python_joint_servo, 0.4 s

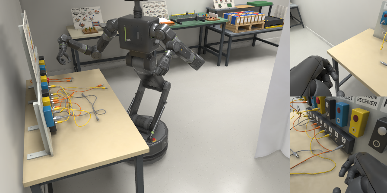R joints 3 37 39 101 74 -97 -1, 366 -438 149, -3 55 -84, 100 2 -2, 12, tips 17 27 106, 18 66 107, 6 43 74, -10 41 66, -22 39 59. L joints -15 51 36 137 58 -78 62, 365 355 235, 29 -48 -83, -86 -50 -1, 11, tips 17 -28 107, 17 -66 108, 7 -43 74, -10 -41 66, -21 -40 59. Torso joints 328. Base. Camera 1622 1095 880, -74 -47 -48, -53 85 -2
right.servo_j([0.055, 0.640, 0.685, 1.761, 1.285, -1.689, -0.023])
right.gripper.move(0.012)
right.move_thumb(0.017, 0.027, 0.106)
right.move_index(0.018, 0.066, 0.107)
right.move_middle(0.006, 0.043, 0.074)
right.move_ring(-0.010, 0.041, 0.066)
right.move_little(-0.022, 0.039, 0.059)
left.servo_j([-0.267, 0.889, 0.626, 2.387, 1.020, -1.359, 1.078])
left.gripper.move(0.011)
left.move_thumb(0.017, -0.028, 0.107)
left.move_index(0.017, -0.066, 0.108)
left.move_middle(0.007, -0.043, 0.074)
left.move_ring(-0.010, -0.041, 0.066)
left.move_little(-0.021, -0.040, 0.059)
torso.move(0.328)
base.move(0.000, 0.000, 0.000)

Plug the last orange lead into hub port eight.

right.servo_j([0.183, 0.708, 0.522, 1.403, 1.356, -1.700, -0.384])
right.gripper.move(0.013)
right.move_thumb(0.016, 0.027, 0.107)
right.move_index(0.019, 0.067, 0.108)
right.move_ring(-0.010, 0.040, 0.065)
right.move_little(-0.021, 0.039, 0.059)
left.servo_j([-0.266, 0.890, 0.623, 2.386, 1.019, -1.359, 1.078])
left.gripper.move(0.012)
left.move_thumb(0.018, -0.027, 0.106)
left.move_ring(-0.010, -0.040, 0.067)
